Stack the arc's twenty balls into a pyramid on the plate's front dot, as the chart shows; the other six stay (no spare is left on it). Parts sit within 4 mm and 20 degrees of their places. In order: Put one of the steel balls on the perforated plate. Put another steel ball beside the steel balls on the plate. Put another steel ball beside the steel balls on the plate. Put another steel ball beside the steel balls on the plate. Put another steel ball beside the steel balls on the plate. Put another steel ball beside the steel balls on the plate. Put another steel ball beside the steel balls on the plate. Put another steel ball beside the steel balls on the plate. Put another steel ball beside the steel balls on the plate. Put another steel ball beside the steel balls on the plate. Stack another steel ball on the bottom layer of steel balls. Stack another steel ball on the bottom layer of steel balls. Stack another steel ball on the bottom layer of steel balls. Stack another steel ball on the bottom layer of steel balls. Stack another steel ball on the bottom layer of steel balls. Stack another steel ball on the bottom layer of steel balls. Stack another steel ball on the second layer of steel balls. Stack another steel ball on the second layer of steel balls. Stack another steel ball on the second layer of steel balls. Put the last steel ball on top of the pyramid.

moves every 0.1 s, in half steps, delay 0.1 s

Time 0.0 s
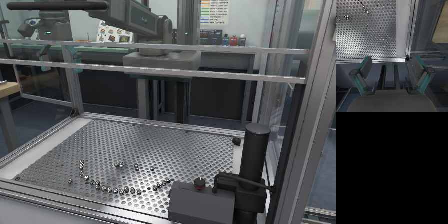C523 R425541418500600500404500527096e434490441

hold
R519498504497498500500
R546494511494494501500
R582490519492490501500
R609488524490488503500
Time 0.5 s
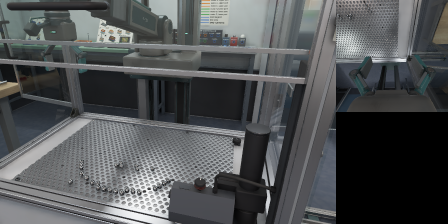C523 R429540419500600498403500525096e436489442

R625488528489486502500
R632488528489486502500
R634486529487486501500
R634484529487486501500
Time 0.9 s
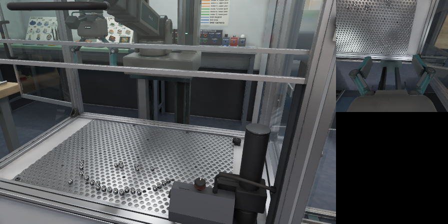C523 R450538424498600492401500517096e454488451

R634486529487486501500
R634486529487484501500
R634486529486484500500
R634486529486484500500
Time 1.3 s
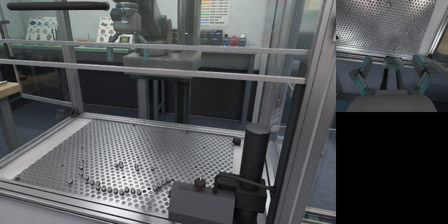C523 R474535429498599484400499508096e474487460

R634486529487486498500
R635484528487486498500
R635484528487486498500
R635486528487484498500
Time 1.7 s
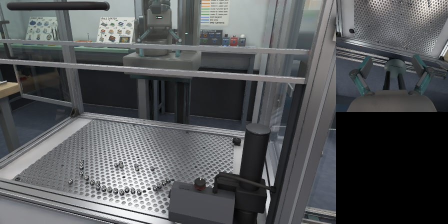C523 R497533434499597475400499500096e492487470

R635486528487484498500
R635486528487484498500
R635484528487484498500
R635484528485484497500
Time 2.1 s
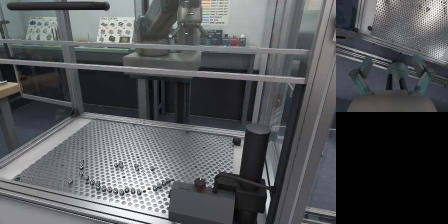C523 R520530439502595468400499491096e509486478

R635486528486484495500
R635486528486484495500
R636486526486484495500
R636486523483484496500
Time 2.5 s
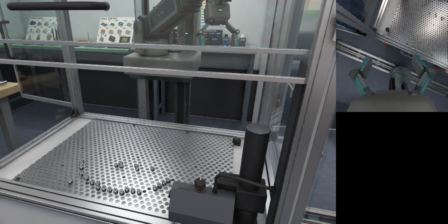C523 R544528443507591460402499481096e525485485

R636486523483484496500
R637486522483484493500
R639486518483484493500
R640484514483482493500
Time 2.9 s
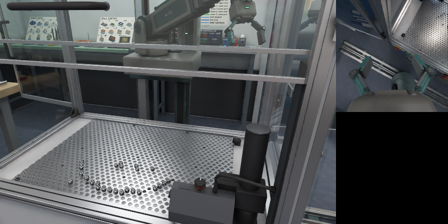C523 R567525447513587452404499473096e542485491

R639484508483482493500
R638484503483482493500
R626486496484482491500
R609488492486484492500
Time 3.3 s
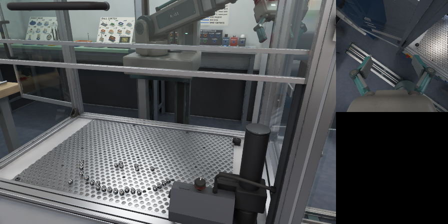C523 R591523449521581445407499463096e559485495

R580490491489488495500
R552494493493492495500
R528498495
hold
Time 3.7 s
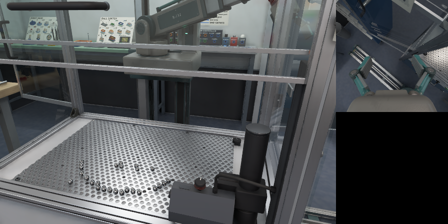C523 R605521447527577442410500457096e570485494

hold
hold
R494500501
R472510505503504502500
R444522509509508504500
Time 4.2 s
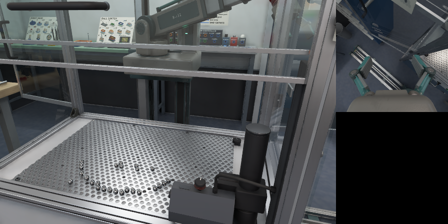C523 R605521447528577442410500456096e570485494

R411534508514514508500
R390542503519516508500
R378544492519516508500
R375546482520516507500
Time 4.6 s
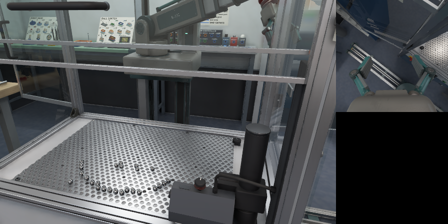C523 R593526448522581446407500462096e562487494

R377546473520516507500
R378546467520516507500
R380544458518516506500
R382544452518516506500
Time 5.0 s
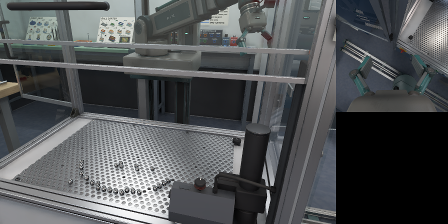C523 R571534444514588454404501471096e547491488

R385542445517516504500
R389542438515516506500
R393540433515516506500
R395540430517516504500
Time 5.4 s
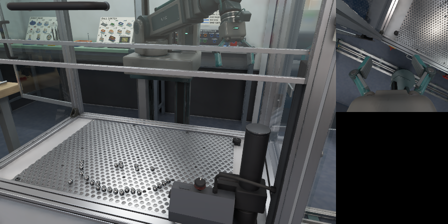C523 R551542435508592463402501480096e533495477

R396540426515518503500
R397540424513518502500
R399540421513518502500
R401540419513516502500
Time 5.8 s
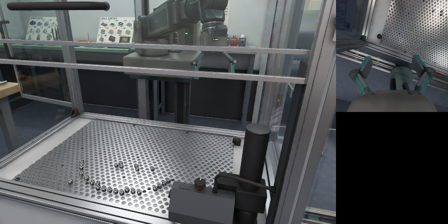C523 R533549423504596471400501490096e522499462

R403540416513516502500
R404538417513516502500
R404538417513518502500
R404538417514518500500
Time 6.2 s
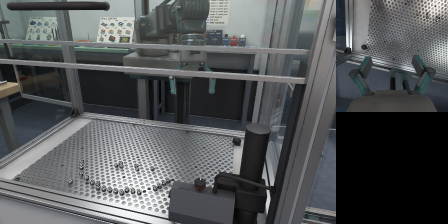C523 R516556409501598479400501500096e510504445

R404540414513518499500
R405538413513516499500
R407538414513516499500
R407538414513518499500
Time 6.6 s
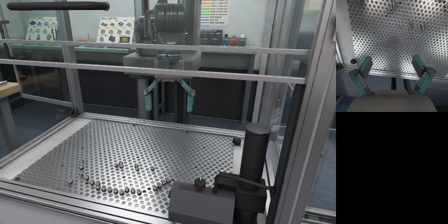C523 R499562394499599487401501510096e497508426

R407538414513518499500
R408538415513518499500
R419532425511514498500
R434526438508512499500
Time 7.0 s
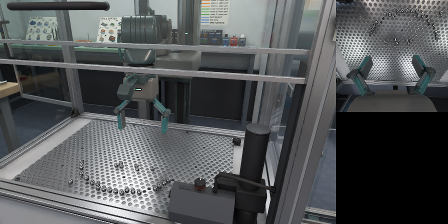C523 R483569379499600495402500521096e483513407

R454518457506508499500
R473512473
R487506488502502501500
hold
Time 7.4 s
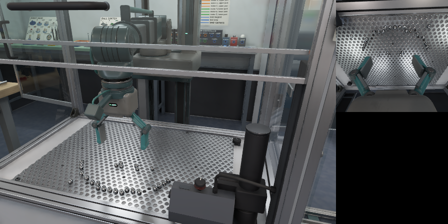C523 R474573370500600500404500526096e475516395

hold
hold
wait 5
R507496497500490500460
R512494497500478500460
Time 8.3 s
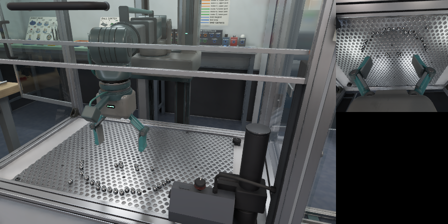C523 R473573370500600500404500527096e474517395

R519494494500466500460
R523498495500458500500
R526500494500454500460
R528502495500452500460
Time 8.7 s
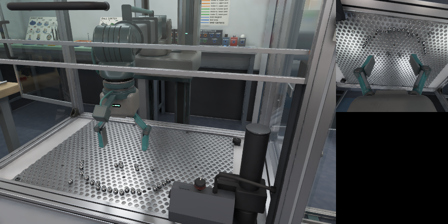C523 R476572369500600500400500510081e477516394

R529504494500452500460
R528506495500452500466
R526506494500452500500
R526506494500452500500
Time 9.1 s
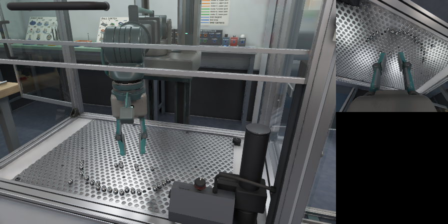C523 R481573368500600500402500481024e481517393

R526506494500452500500
R528506495500452500500
R528508495500454500500
R527508497500454500500
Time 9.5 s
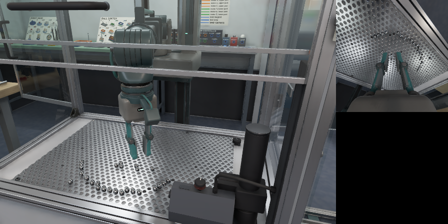C523 R485574367500600500411500454019e485517392

R527508497500454500500
R527508497500452500500
R527510497500452500500
R525510496501452498500
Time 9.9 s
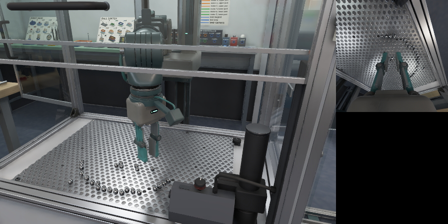C523 R490575366500600500428500431019e489519392

R525510496501452498500
R524510497500452500500
R526512499500452500500
R526512499500452500500
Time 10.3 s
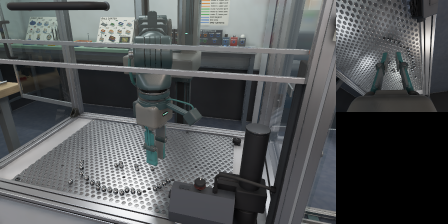C523 R494577366500600500451500413019e493520391

R526512499500452500500
R524512497500454500500
R524514497500454500500
R524514497500454500500
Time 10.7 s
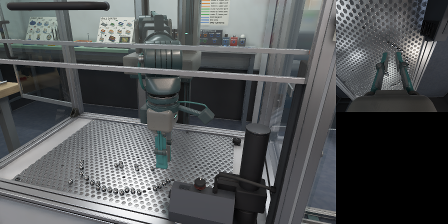C523 R499579366500600500478500403019e496522390

R521514498500458500500
R518514498500466500500
R511512498500476500500
R507510500500486500500
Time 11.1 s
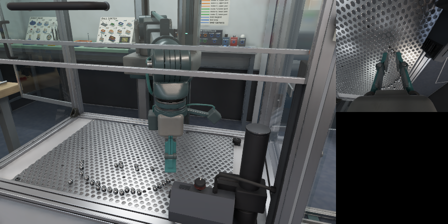C523 R502582365500600500503500400019e500524390

R503506500
hold
hold
hold
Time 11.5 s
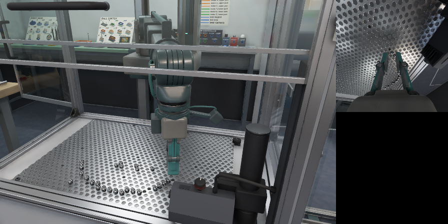C523 R503583365500600500509500400019e501525390

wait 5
R500522500
R500540500
R500546500
R500536500
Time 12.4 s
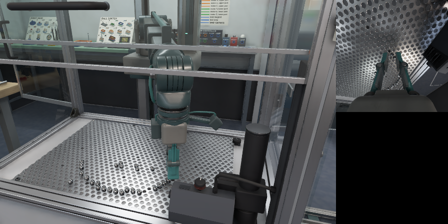C523 R503587365500600500509500400019e501528390

R500524500
R500514500
R500508500
hold
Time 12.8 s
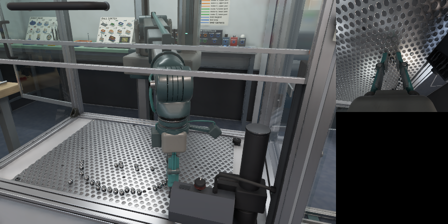C523 R503591365500600500509500400019e501532390

R500500500500498500491
hold
hold
hold
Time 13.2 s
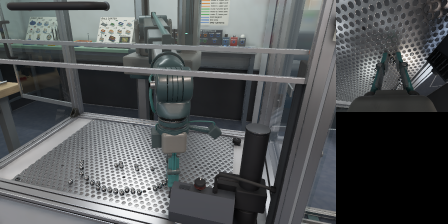C523 R503591365500600500510500400015e501533390

hold
R500500500500500500497
R500490500
R500474500
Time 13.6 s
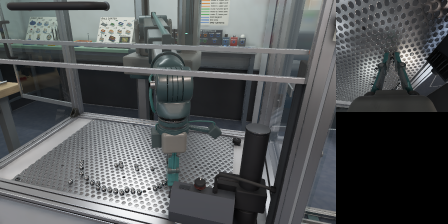C523 R503591365500600500510500400011e501533390

R494464515
R485466541
R474476570
R464482595
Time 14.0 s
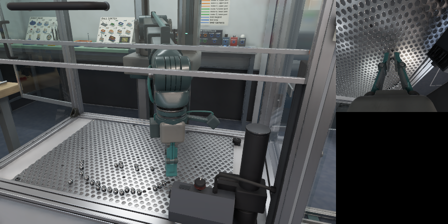C523 R502586369500600500510500400011e500528392

R458488610
R453494617
R452498618
R452500618
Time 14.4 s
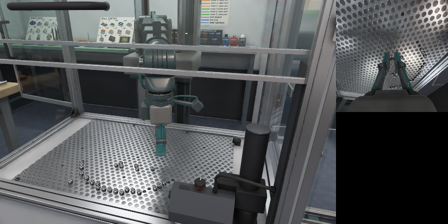C523 R495584387500600500510500400011e494526410

R454502619
R455506618
R458508610
R464510595
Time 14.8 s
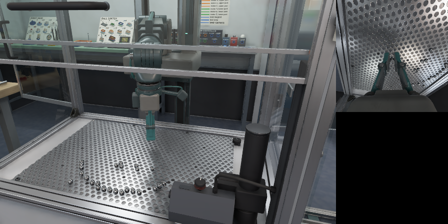C523 R487585408500600500510500400011e487526431

R473512572
R482512546
R490510525
hold
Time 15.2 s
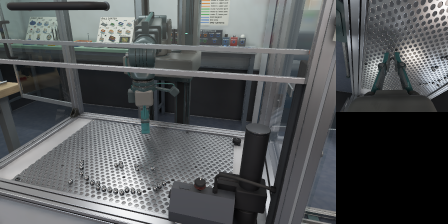C523 R482587420500600500510500400011e482528444

hold
hold
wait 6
R502510501
R502520501
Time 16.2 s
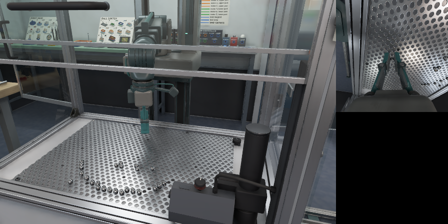C523 R482587421500600500510500400011e482528445

R502524501
R500518500
R500512500
R500508500500502500508
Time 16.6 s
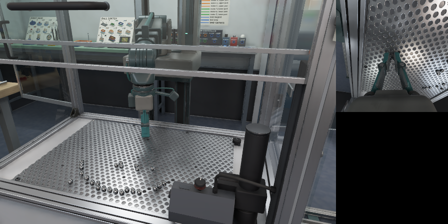C523 R482591421500600500510500400011e482531446

hold
hold
hold
R500498500
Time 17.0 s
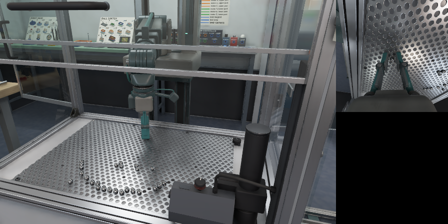C523 R482591421500600500509500400019e482532446

R500484500
R500468497
R501462474
R504468446
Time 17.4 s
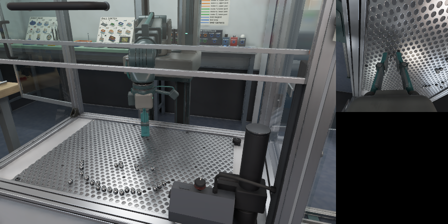C523 R482588421500600500509500400019e482530445

R506476416500502500500
R507482397
R508484385
R511488382500502500500
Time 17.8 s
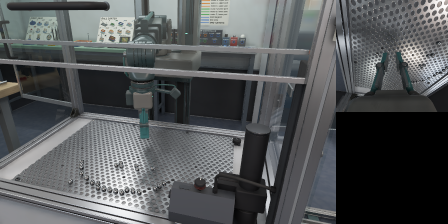C523 R483584406500600500508500400019e483526434

R511490382
R509492381498504499500
R509494381
R509496381498504499500
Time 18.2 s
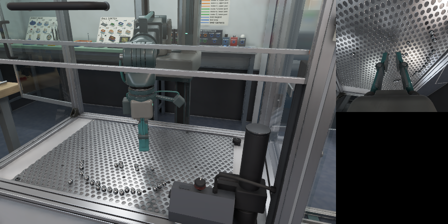C523 R485582386500600500507500400019e484524413

R509498381
R509500384500502500500
R507504397500502500500
R506506416
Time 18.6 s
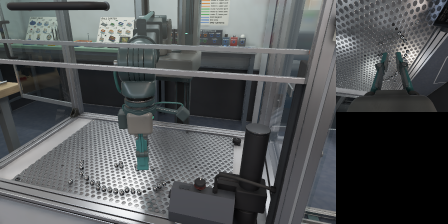C523 R486582365500600500505500400019e485524393

R504508444
R503508465
R502506484
hold
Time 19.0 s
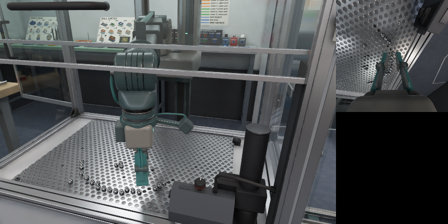C523 R487583355500600500504500400019e486525381

hold
hold
R500520500
R500540500
R500546500
